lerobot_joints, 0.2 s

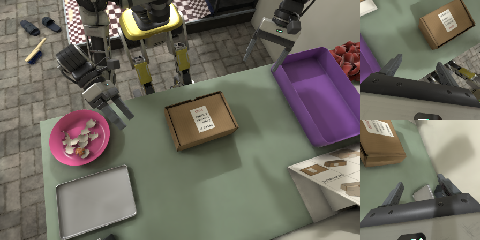R joints 18 14 22 139 43 -100 -75, 443 -264 980, 83 30 -47, 54 -25 80, 88. L joints 93 68 -74 120 98 -76 5, 429 208 992, 33 -36 -87, -74 -67 0, 88. Torso joints 327. Base. Camera 674 -220 1498, -30 18 -94, 41 91 4
{"right_j1.pos": 18.1, "right_j2.pos": 13.9, "right_j3.pos": 22.2, "right_j4.pos": 138.7, "right_j5.pos": 43.0, "right_j6.pos": -100.4, "right_j7.pos": -75.0, "right_grip.pos": 80, "left_j1.pos": 92.9, "left_j2.pos": 68.3, "left_j3.pos": -74.1, "left_j4.pos": 119.5, "left_j5.pos": 97.8, "left_j6.pos": -76.3, "left_j7.pos": 4.6, "left_grip.pos": 80, "t1.pos": 327.2, "forward.pos": 0.0, "left.pos": 0.0, "turn_left.pos": 0.0}

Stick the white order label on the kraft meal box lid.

{"right_j1.pos": 17.5, "right_j2.pos": 13.6, "right_j3.pos": 22.2, "right_j4.pos": 138.5, "right_j5.pos": 42.8, "right_j6.pos": -99.8, "right_j7.pos": -75.4, "right_grip.pos": 80, "left_j1.pos": 94.3, "left_j2.pos": 72.1, "left_j3.pos": -75.6, "left_j4.pos": 120.7, "left_j5.pos": 98.1, "left_j6.pos": -75.3, "left_j7.pos": 5.1, "left_grip.pos": 80, "t1.pos": 329.9, "forward.pos": -0.1, "left.pos": 0.0, "turn_left.pos": 0.0}
